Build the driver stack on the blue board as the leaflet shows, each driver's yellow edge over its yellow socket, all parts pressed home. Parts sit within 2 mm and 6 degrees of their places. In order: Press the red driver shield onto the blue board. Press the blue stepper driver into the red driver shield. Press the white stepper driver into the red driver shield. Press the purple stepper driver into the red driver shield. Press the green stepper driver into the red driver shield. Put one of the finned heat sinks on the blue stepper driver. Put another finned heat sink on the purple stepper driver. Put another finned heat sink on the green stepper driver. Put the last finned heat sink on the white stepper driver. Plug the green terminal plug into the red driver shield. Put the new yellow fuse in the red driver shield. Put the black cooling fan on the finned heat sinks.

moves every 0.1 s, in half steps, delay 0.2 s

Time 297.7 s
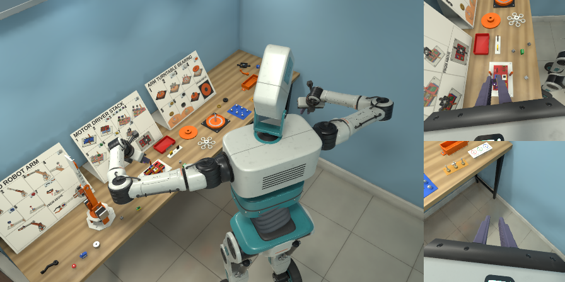C547 R612825604500587549600501497025e665749522 L403828526529587540582499443015e407751430

L498534498
L498524502
L500520500
L500512498
L500508498
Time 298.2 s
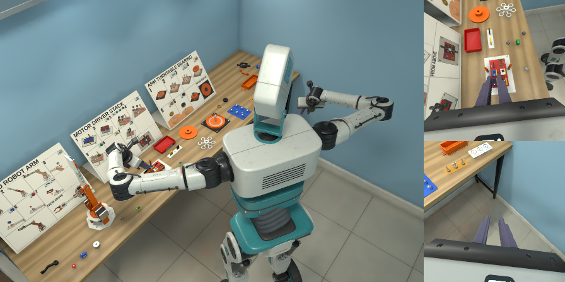C547 R612825604500587549600501497025e664749522 L403836525531587538578499437015e407752434

hold
L500502500
hold
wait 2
L500504502
L500508502502502500500
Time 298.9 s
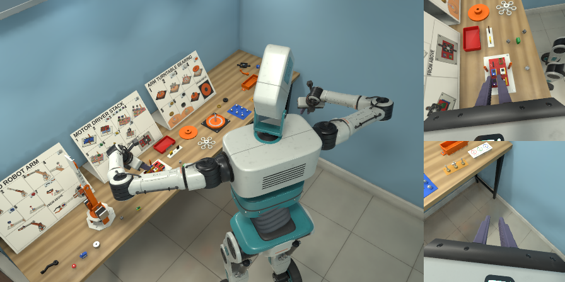C547 R612825604500587549600501497025e664749522 L403837525531587538578499437015e407752434

L500510500
L500510500500500500500
L500510500
L500512500
L500514500
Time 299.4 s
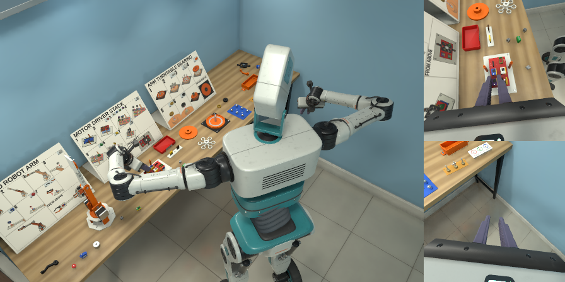C547 R612825604500587549600501497025e664749522 L403840525532587538577500437015e407753435

L500514500
hold
hold
hold
L500504500
L500500500
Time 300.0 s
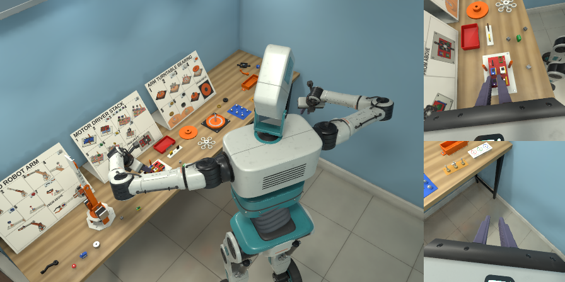C547 R612825604500587549600501497025e664748522 L403841525532587539578500437015e407754435

hold
hold
L500500500500500500514
L500502500500500500506
hold
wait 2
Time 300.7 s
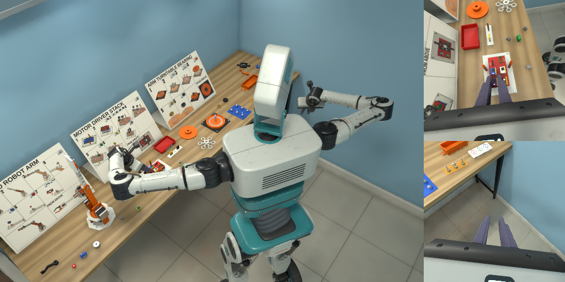C547 R612825604500587549600501497025e664749522 L403841525531587538578500437029e407754435

hold
hold
L500484500
L501466496500498500511
L500444488500492500500
L500434474500484500500
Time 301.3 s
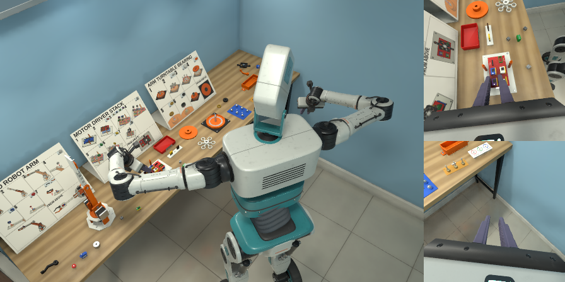C547 R612825604500587549600501497025e664749522 L403839525531587538578500437021e407752433

L499442443500466500500
L498460413500446500500
L501474397500436498500
L504484391500432498500e568464371
L502494389500432498500
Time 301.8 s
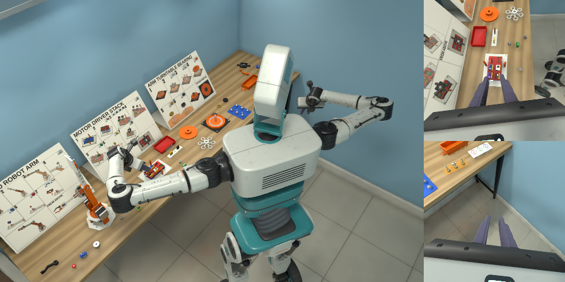C547 R612825604500587549600501497025e664749522 L403825510517587546594501465032e415744407

L500498389500432498500
L500502387498432498500e584454418
L500506391500432498500e584466433
L497518406500440498500e567484450
L494528426500450498500e546504467
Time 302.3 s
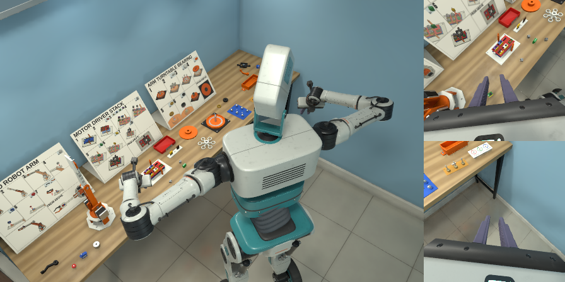C547 R612825604500587549600501497025e665749521 L403824477482587547594500535032e437733381

L488536460498468500500e514522486
L487540492498486500500
L487534506498494500500
L490524509
L495514505
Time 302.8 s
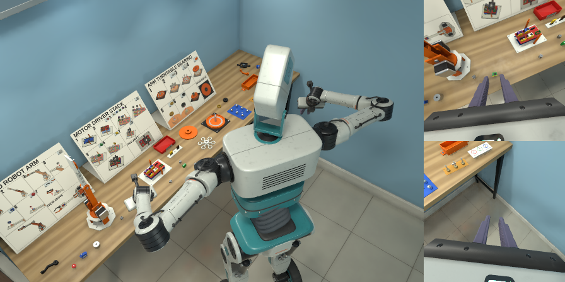C547 R612825604500587549600501497025e665749521 L400832468471587541582500558032e440738378

L499508504
L500504502
hold
L500500500
hold
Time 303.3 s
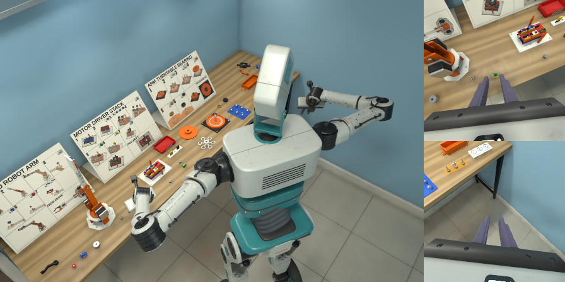C547 R612825604500587549600501497025e665749522 L399835469471587540581500558032e439739379

L500502500
L497510506
L494520511
L489530516
L487536518
L487536516
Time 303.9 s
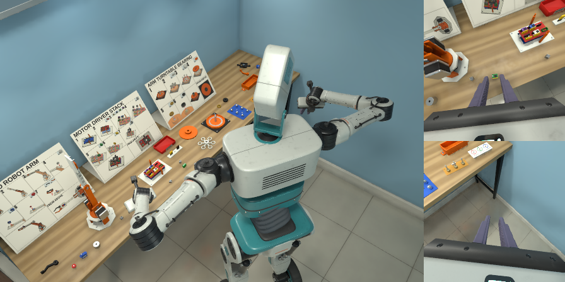C547 R612825604500587549600501497025e665749522 L398839471471587540581500558032e435742381

L489532516
L494524513
L494516509
L495510505
L497508504
